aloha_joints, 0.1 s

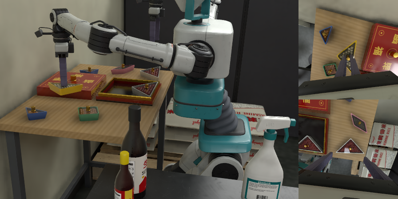R joints 18 111 7 117 121 -102 28, 297 -405 197, 0 0 -100, 0 -100 0, 128. L joints 103 13 -94 58 -79 95 -114, 577 98 107, 0 0 -100, 37 -93 0, 14. Torso joints 263. Base. Camera 3 1379 562, 16 -92 -36, -98 -18 3
[1.790, 0.234, -1.638, 1.009, -1.383, 1.665, -1.991, 0.11, 0.320, 1.940, 0.120, 2.048, 2.104, -1.787, 0.497, 1.00, 0.263, 0.000, 0.000, 0.000]

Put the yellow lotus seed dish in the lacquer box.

[1.798, 0.240, -1.626, 1.084, -1.376, 1.669, -2.007, 0.00, 0.321, 1.940, 0.120, 2.049, 2.104, -1.787, 0.498, 1.00, 0.263, 0.000, 0.000, 0.000]
